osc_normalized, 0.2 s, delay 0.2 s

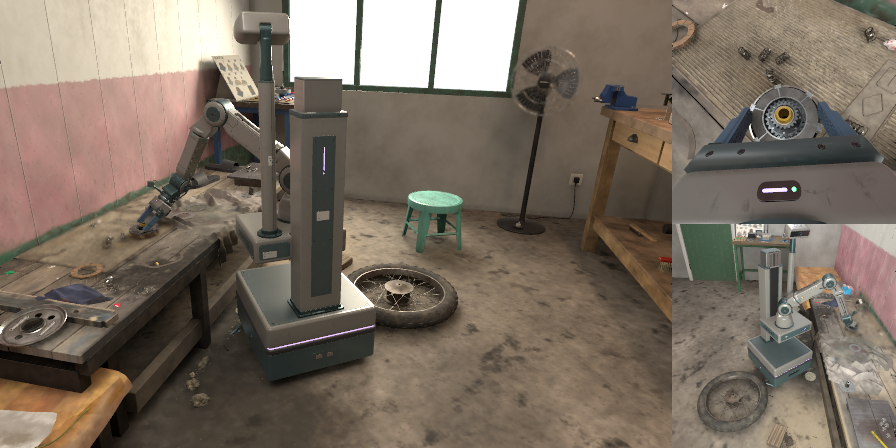R 348 553 48, -11 72 -69, 99 15 0, 96. Base. Camera -1602 586 750, 85 -39 -35, -40 -91 3

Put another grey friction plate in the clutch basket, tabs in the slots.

[0.000, 0.001, 0.003, 0.011, -0.008, 0.000, -1.00, 0.000, 0.000, 0.000]
